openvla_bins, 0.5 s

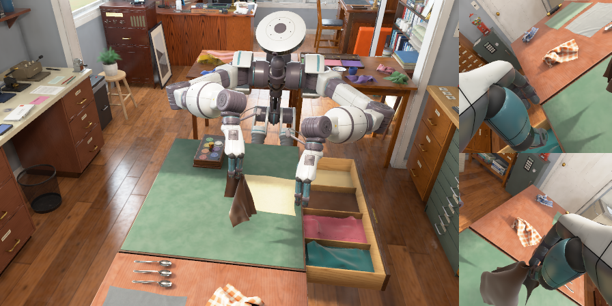R 23 69 1285, -1 85 52, -3 52 -85, 0, tips 21 52 152, 28 70 154, 7 66 153. L 261 154 1304, 0 86 52, 24 -50 83, 50, tips 21 -23 153, 30 -93 155, 6 -93 155. Base. Camera 1849, 0 -84 -55

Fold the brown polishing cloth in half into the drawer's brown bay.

128 128 128 128 128 128 0 128 128 128 128 128 128 128 128 128 128 128 128 128 128 128 106 128 128 128 128 128 128 128 128 128 128 128 128
